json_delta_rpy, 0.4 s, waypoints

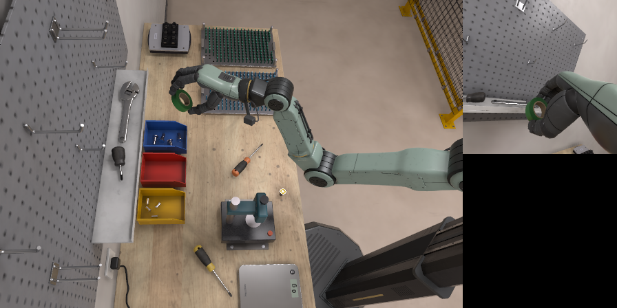R 751 321 504, 47 49 -73, 80 11 59, 54, tips 20 22 149, 28 95 150, 4 94 150, -16 88 145. Camera 325 700 1293, 25 -39 -89, -73 -68 10

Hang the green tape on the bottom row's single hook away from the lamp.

{"arm": {"position": {"x": 58.4, "y": 44.7, "z": 129.5}, "rotation": {"roll": 19.4, "pitch": -2.1, "yaw": -10.9}, "grip": 0.33, "thumb": {"thumb_x": 1.0, "thumb_y": 18.0, "thumb_z": -3.0}, "index": {"index_x": -1.1, "index_y": -12.7, "index_z": -1.8}, "middle": {"middle_x": 0.5, "middle_y": -5.7, "middle_z": -1.0}, "ring": {"ring_x": 0.0, "ring_y": -0.1, "ring_z": 0.0}}}
